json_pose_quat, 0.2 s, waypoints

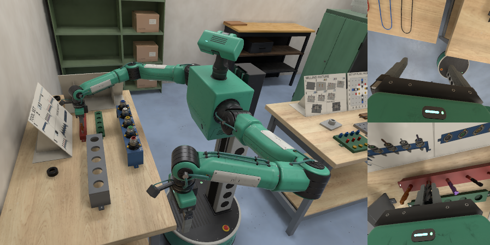R 726 -378 63, -1 1 -100, -2 -100 -1, 16. L 437 548 306, 0 0 -100, 0 -100 0, 110. Base. Camera 640 979 960, -33 -76 -56, -94 34 9
{"right": {"position": [0.726, -0.378, 0.063], "rotation": [0.004, -1.000, 0.012, 0.003], "gripper": 0.016}, "left": {"position": [0.437, 0.548, 0.306], "rotation": [0.001, 1.000, 0.000, -0.001], "gripper": 0.110}, "base": [0.000, 0.000, 0.000]}

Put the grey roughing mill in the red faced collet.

{"right": {"position": [0.726, -0.377, 0.081], "gripper": 0.000}, "left": {"rotation": [0.000, 1.000, 0.000, 0.000]}}
